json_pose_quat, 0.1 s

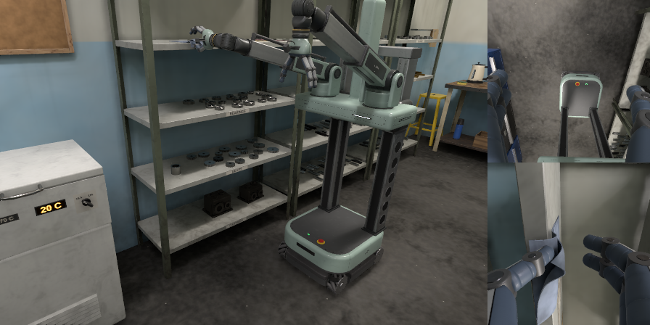R 706 -487 1385, 8 -100 3, 6 3 100, 32, tips 0 -25 145, 12 24 146, -12 23 146. L 683 170 1261, 0 0 -100, 0 -100 0, 126, tips 0 75 145, 12 -74 147, -12 -74 147. Camera 1621 976 1442, -60 -70 -38, -77 64 2
{"right": {"position": [0.706, -0.487, 1.385], "rotation": [0.717, 0.695, 0.049, 0.009], "gripper": 0.032, "thumb": [0.000, -0.025, 0.145], "index": [0.012, 0.024, 0.146], "middle": [-0.012, 0.023, 0.146]}, "left": {"position": [0.683, 0.170, 1.261], "rotation": [0.000, -1.000, 0.000, 0.000], "gripper": 0.126, "thumb": [0.000, 0.075, 0.145], "index": [0.012, -0.074, 0.147], "middle": [-0.012, -0.074, 0.147]}}

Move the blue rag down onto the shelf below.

{"right": {"position": [0.711, -0.486, 1.384], "rotation": [0.716, 0.682, 0.131, -0.071], "middle": [-0.012, 0.024, 0.146]}}
